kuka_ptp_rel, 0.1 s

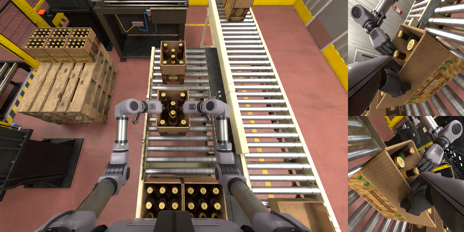R joints 16 3 89 -140 83 83, 522 -89 1200, 41 0 -91, -1 100 -1, 0, tips 15 38 124, 21 53 126, 5 53 125, -11 53 122, -29 52 110. L joints 16 6 89 -137 82 84, 523 107 1201, 41 0 -91, 0 100 1, 0, tips 15 -43 123, 21 -57 126, 5 -58 126, -12 -58 122, -30 -58 109. Torso joints 802. Base. Head 0 69. Camera 215 0 1888, 36 0 -93, 0 -100 0

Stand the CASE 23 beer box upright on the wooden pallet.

R: PTP_REL {A1 0.24, A2 -0.02, A3 0.65, A4 -0.08, A5 0.69, A6 0.58}
R: GRIP(0.0)
L: PTP_REL {A1 0.31, A2 0.12, A3 0.62, A4 0.04, A5 0.69, A6 0.61}
L: GRIP(0.0)
